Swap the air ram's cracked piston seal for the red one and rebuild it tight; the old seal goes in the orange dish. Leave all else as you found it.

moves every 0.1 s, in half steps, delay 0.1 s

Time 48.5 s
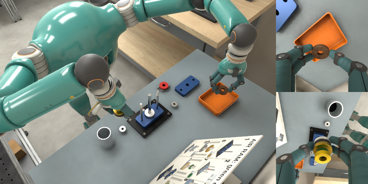C552 R479640335513597520416500555031t500476645i512523646m488523646e403612312 L573668375500600494600500496033t500523646i512473646m488474647e557617451

hold
hold
L500514500
L498530499
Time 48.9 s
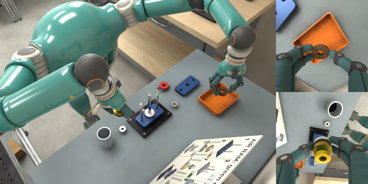C552 R479640335513597520416500555031t500476645i512523646m488523646e403612312 L573669374500600493600500497033t500523646i512473646m488474647e557617451

L499542502
L499546502
L499540502
L499530502
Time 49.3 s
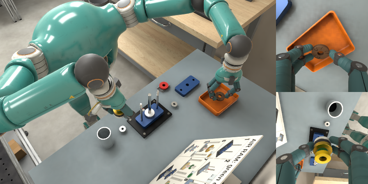C552 R479640335513597520416500555031t500476645i512523646m488523646e403612312 L572678375500600494600500497033t500523646i512473646m488474647e558621452

L499518502
L500512500
L500506500
hold
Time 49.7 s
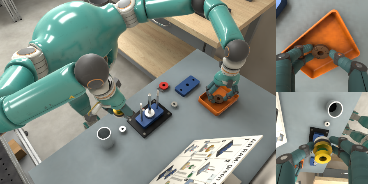C552 R479640335513597520416500555031t500476645i512523646m488523646e403612312 L572681375500600494600500497033t500523646i512473646m488474647e558622452

hold
L500502500t500496499m500507499
L499502502t500499500m500502500
Lt500501500i500499500m500499500
L502496501t500502500i500497500m500498500
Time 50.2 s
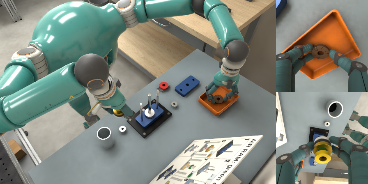C552 R479640335513597520416500555031t500476645i512523646m488523646e403612312 L572681375500600494600500497034t500524646i512473646m488473647e558622452

L502482501t500503500i500496500m500497500
L500464500t500504500i500495500m500496500
L497436501t500507499
L489418504497504501500i500499500e490462502
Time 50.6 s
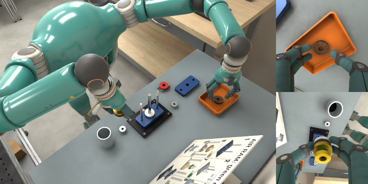C552 R479640335513597520416500555031t500476645i512523646m488523646e403612312 L572673375500600494600500497043t500529646i512468646m488470647e558619452

L464428512495516502500t500504500e492464521
L437454521495528502500m500499499e498480537
Rt500506499i500494499m500494499 L425480529494534504500
L419494531493536506500
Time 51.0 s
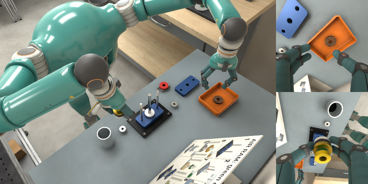C552 R479640335513597520416500555031t500476645i512523646m488523646e403612312 L561662379497599489598501479047t500533646i512468646m488469647e557614459

L419500531493534506500
L419502531494534504500
L418502530493536506500
L420500529491536505500
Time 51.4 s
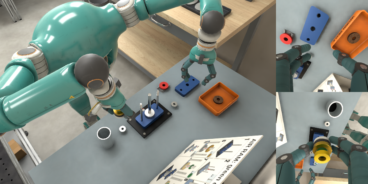C552 R479640335513597520416500555031t500475646i512523647m488523647e403612312 L543662386491599486589502454048t500533646i512468646m488468646e557615468

L422500530491536505500
L420502529493536506500e498496523
L422514530493534506500e498500519
L430528527494530504500e499504515
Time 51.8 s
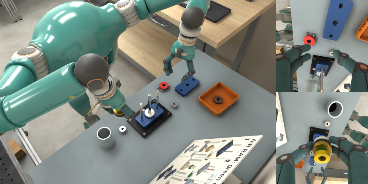C552 R479640335513597520416500555031t500475646i512523647m488523647e403612312 L525664392484597483574500432048t500533646i512468646m488468646e557615473

L454538518496520503500
L480538506498510504500
L494526499
hold
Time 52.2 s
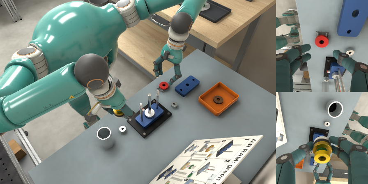C552 R479640335513597520416500555031t500475646i512523647m488523647e403612312 L519671394480597483567500425048t500533646i512468646m488468646e558617474

L500500500
hold
L500502500t500504500i500497501m500497501
L500514500
L502528501t500503500m500497500
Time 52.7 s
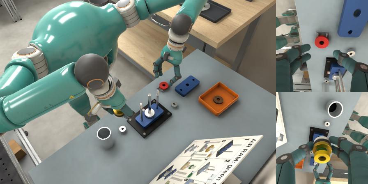C552 R479640335513597520416500555031t500475646i512523647m488523647e403612312 L519672394480597483567500425052t500535646i512466647m488466647e558617474

L501536503i500499500
L499538502
L499532502
L500520500
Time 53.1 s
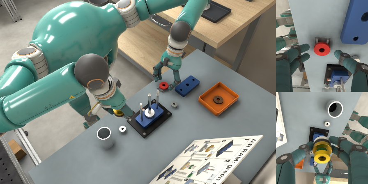C552 R479640335513597520416500555031t500475646i512523647m488523647e403612312 L519680395480597483567500425054t500536646i512465647m488465647e558620474

L500510500
hold
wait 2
L499500497t500491500i500509500m500508500
Lt500488500i500512500m500512500
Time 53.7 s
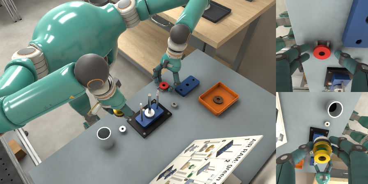C552 R479640335513597520416500555031t500475646i512523647m488523647e403612312 L519681395480597483567500425054t500536646i512465647m488465647e559620474

L499500497501500498500t500488500i500512500m500512500
L500500500t500488500i500513500m500512500
Lt500498499i500502499m500500499
Lt500495498i500503498m500502499
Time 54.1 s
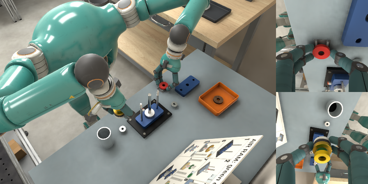C552 R479640335513597520416500555031t500475646i512523647m488523647e403612312 L519681394481597483567500425032t500525647i512476648m488476647e559620473

Lt500493496i500504497m500503498
Lt500493498
Lt500493498i500507499m500506499
L500498500
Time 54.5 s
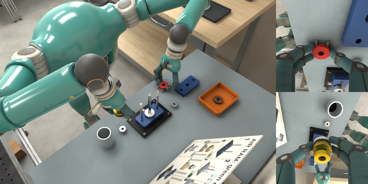C552 R479640335513597520416500555031t500475646i512523647m488523647e403612312 L519681394481597483567500425033t500524645i512475646m488475646e559620473

L500492500
L500480500
L500454500
L500428500e491470505
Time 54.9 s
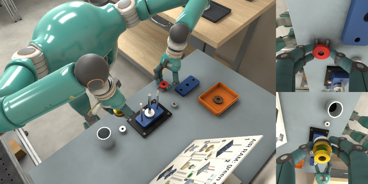C552 R479640335513597520416500555031t500475646i512523647m488523647e403612312 L519678394481597483567500426032t500525645i512476647m488475647e558619473

L498414499
L498408495500502500500
L491410481500510500500
L484414464500518500500
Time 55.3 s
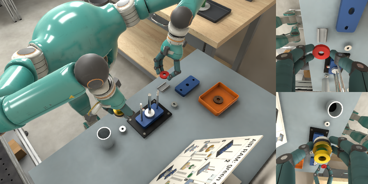C552 R479640335513597520416500555031t500475646i512523647m488523647e403612312 L518659393481597483566500425032t500525645i512476647m488475647e556612471

L477430441500526500500
L469446424499534502500
L465456415499538502500e478480392
L463462410500538500500e468480390
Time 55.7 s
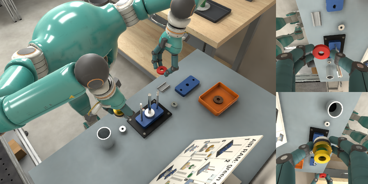C552 R479640335513597520416500555031t500475646i512523647m488523647e403612312 L513644380477596487548500412032t500525645i512476647m488475647e553608451

L461476404500530500500e461486391
L461492404500520500500e456494400
L470504426498510499500
L480512453
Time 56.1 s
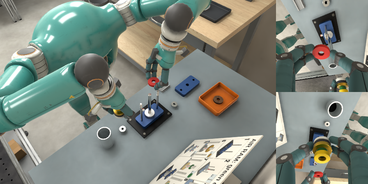C552 R479640334513597520416500555031t500475646i512523647m488523647e403612312 L504640360475596493529501404032t500525645i512476647m488475647e544606430

L492510479
hold
hold
hold
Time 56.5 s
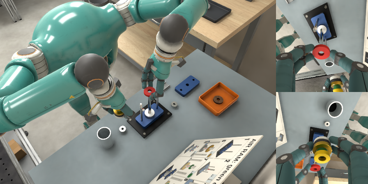C552 R479640335513597520416500555031t500475646i512523647m488523647e403612312 L503642356475597492529500404032t500525645i512476647m488475647e543606427

hold
L500502500502500501500
L498506499503500499500
L498510499
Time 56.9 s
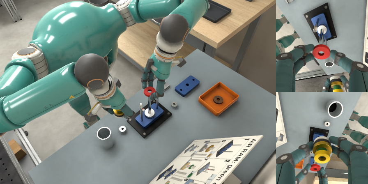C552 R479640335513597520416500555031t500475646i512523647m488523647e403612312 L503643356475597493529501404032t500525645i512476647m488475647e543606427

L500510500
L500508500
L500506500
L500504500
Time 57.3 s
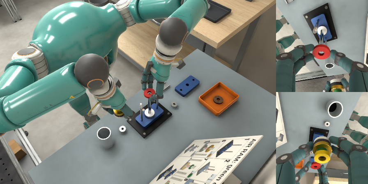C552 R479640335513597520416500555031t500475646i512523647m488523647e403612312 L502644356475597494529501404032t500525645i512476647m488475647e544607427

L500504500
L500504500
L500506500
L500506500
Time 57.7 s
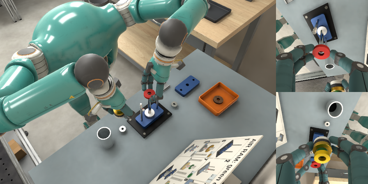C552 R479640335513597520416500555031t500475646i512523647m488523647e403612312 L503645356475597493529501404032t500525645i512476647m488475647e544608427

L500504500
L500506500
L500506500
hold
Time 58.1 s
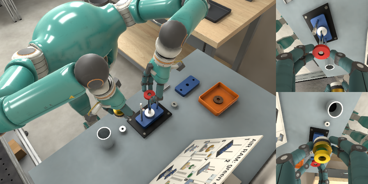C552 R479640335513597520416500555031t500475646i512523647m488523647e403612312 L503647356475597493529501404032t500525645i512476647m488475647e544608427

hold
hold
L499518502
L499538502
L502556501
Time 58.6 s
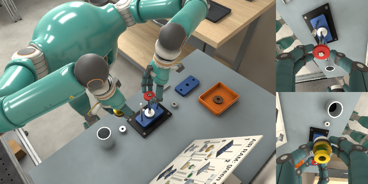C552 R479640335513597520416500555031t500475646i512523647m488523647e403612312 L502651356475597493529501404032t500525645i512476647m488475647e545610427

L503564499
L501568498499500502500
L501568498497500501500
L500558500
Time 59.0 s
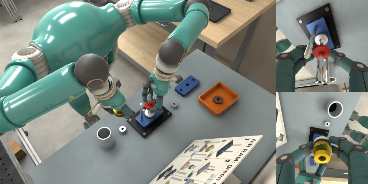C552 R479640335513597520416500555031t500475646i512523647m488523647e403612312 L503665356475597493529500404032t500525645i512476647m488475647e548617428

L499544502
L499530502
L500520500
hold
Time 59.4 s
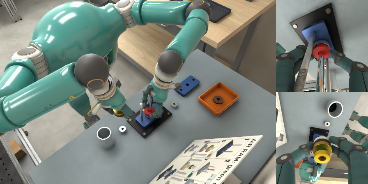C552 R479640335513597520416500555031t500475646i512523647m488523647e403612312 L503672356475597492529500404032t500525645i512476647m488475647e549620428

hold
hold
L500502500t500497499i500503499m500503499
Lt500501500i500501500m500501500
Lt500501500i500498500m500498500
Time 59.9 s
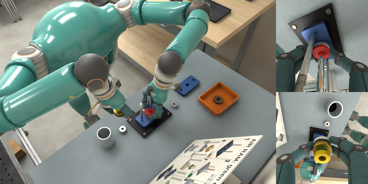C552 R479640335513597520416500555031t500475646i512523647m488523647e403612312 L503673356475597492529500404033t500526645i512476647m488475647e550621428

L500498500t500502500i500497500m500497500e496490498
L500478500t500503500i500496500m500495500
L500454500t500508500i500491500m500492500
L503426504502498501500t500508500i500490500m500492500
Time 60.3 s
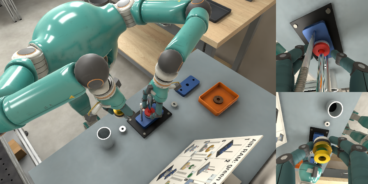C552 R479640335513597520416500555031t500475646i512523647m488523647e403612312 L503668356475597492529500404042t500530645i512471647m488470647e549617428

R503500504 L509408509504496497500i500493500
R516500514 L527418526504486491500t500503500i500497500
R531500528 L546440544507474486500m500499500
R554500550 L555458552510468483500
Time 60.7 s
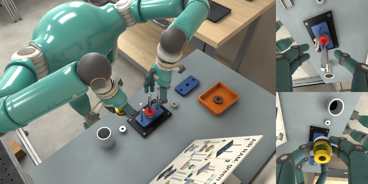C552 R482640337513597520416500555031t500475646i512523647m488523647e407612313 L509651361482598493540501408054t500535645i512465647m488465647e548609433

R571500564 L556468555510468483500
R578502570e583488530 L557470553510468483500
R574502568e574484535 L556470551510470483500
R552510549 L543476540509476486500
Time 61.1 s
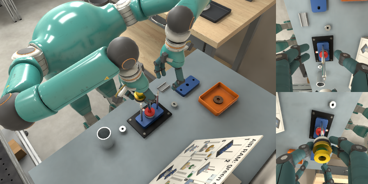C552 R498640352512597520416500555031t500475646i512523647m488523647e424610319 L521644373496600497560500420054t500536645i512465647m488465647e549603443

R529516527 L528484529507482490500
R511512510 L514492513
hold
hold
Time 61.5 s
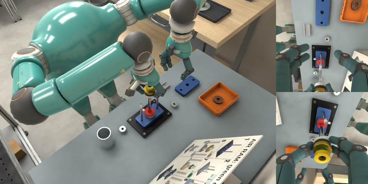C552 R502643356513597520416500555031t500475646i512523647m488523647e428610321 L525642377500600500566500425054t500536645i512465647m488465647e549602445

hold
R500502500
R500506500497500501500
R500508500
R500506500
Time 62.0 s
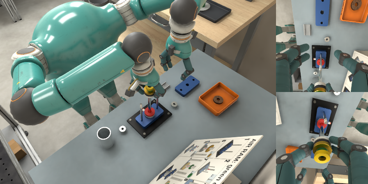C552 R502644355512597519416500555031t500475646i512523647m488523647e428611321 L525642377500600500566500425054t500536645i512465647m488465647e549602445

R500506500
R500504500
R499504502
R499504502
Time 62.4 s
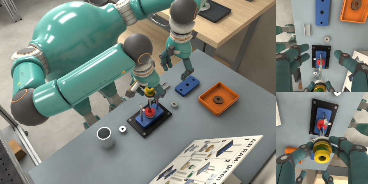C552 R502645356512597519416500555031t500475646i512523647m488523647e428611320 L525642377500600500566500425054t500536645i512465647m488465647e549602445

R500504500
R500504500499500502500
R500504500
R500504500
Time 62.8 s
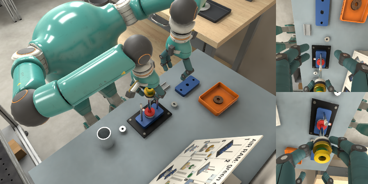C552 R502646356512598518416500555031t500475646i512523647m488523647e428612320 L525642377500600500566500425054t500536645i512465647m488465647e549602445

R500504500
hold
hold
hold
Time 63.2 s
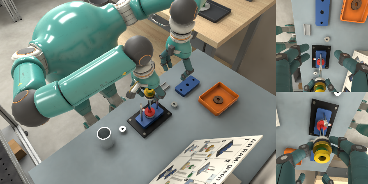C552 R502647356512598518416500555031t500475646i512523647m488523647e428612320 L525642377500600500566500425054t500536645i512465647m488465647e549602445

R500508500 L496496498t500492500i500509500m500508500
R500516500 L492494494t500488500i500513500m500512500
R500522500 Lt500488500i500513500m500512500
R500524500 L498498499t500488500i500513500m500512500
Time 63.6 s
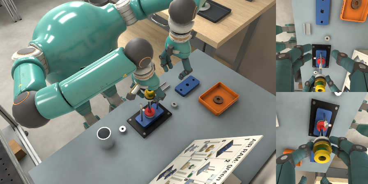C552 R502650356512598518416500555031t500475646i512523647m488523647e428614320 L524641376500600500566500425034t500526646i512475647m488475647e549602444

R500526500 Lt500498499i500502499m500501499
R500532500e494512493 Lt500495499i500505499m500504499
R500546500501500498500e493518490 Lt500495500i500505500m500505500
R500560500504500497500e493526488 Lt500496500i500505500m500504500
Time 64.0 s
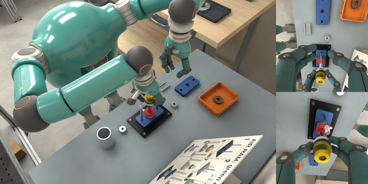C552 R502657356512598518416500555031t500475646i512523647m488523647e427617318 L524641376500600500566500425021t500519645i512482647m488481646e549601444

R500564500 Lt500497500m500504500
R500556500504498497500 Li500502500m500501500
R499540502 Lt500495499i500504499m500503499
R498522499500500500500 Lt500499500i500501500m500501500
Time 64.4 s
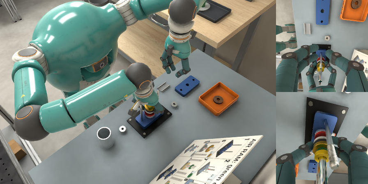C552 R502669356513597521416500554031t500475646i512523647m488523647e426623315 L524641376500600500566500425014t500515645i512486647m488484646e549602444

R500510500 Lt500497499i500503499m500503499
Lt500502501i500499500m500501501
hold
hold
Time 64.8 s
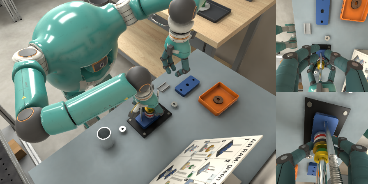C552 R502671356513597521416500554031t500475646i512523647m488523647e426624315 L524641376500600500566500425012t500515645i512487646m488485647e549602444

R500500500t500506499i500496499m500497499
R500502500t500502500i500499500m500499500
Rt500499500i500501500m500501500
R500496500t500498500i500502500m500502500
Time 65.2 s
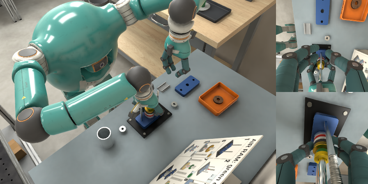C552 R502671356513597520416500554032t500474646i512523647m488523647e426624315 L524641376500600500566500425013t500516645i512486646m488485647e549602444

R500482500t500496500i500503500m500503500
R500462500t500496500i500504500m500504500
R498434499t500489500i500512500m500511500
R492418494497502501500t500490499i500512500m500512500e493456510 L496500498
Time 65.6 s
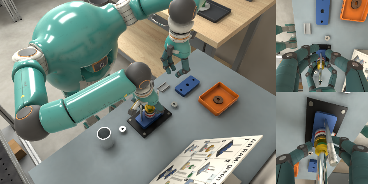C552 R502663356513597521416500554043t500469646i512529647m488529647e426621316 L524641376500600500566500425013t500516645i512486646m488485647e549602444

R468432478496506505500t500492499e474456503 L483500485e490490484
R440462463492512507500 L466500469
R423488453489514508500 L445500448
R418504448489516510500 L430502432
